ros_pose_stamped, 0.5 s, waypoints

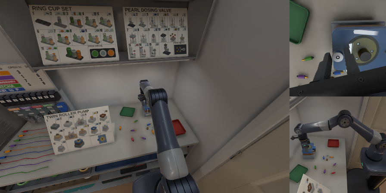R 704 -3 133, 0 -1 -100, 36 -93 0, 27. Base. Camera 27 136 774, 77 -16 -62, -20 -98 0
pose: {position: {x: 0.7039, y: -0.0026, z: 0.1332}, orientation: {x: 0.983, y: 0.182, z: -0.003, w: 0.002}}
gripper: {position: 0.0273}
base: {forward: 0.0000, left: 0.0000, turn_left: 0.000}

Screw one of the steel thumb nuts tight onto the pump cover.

pose: {position: {x: 0.7036, y: -0.0024, z: 0.1333}, orientation: {x: 0.717, y: 0.697, z: -0.005, w: 0.000}}
base: {forward: 0.0000, left: -0.0001, turn_left: 0.000}
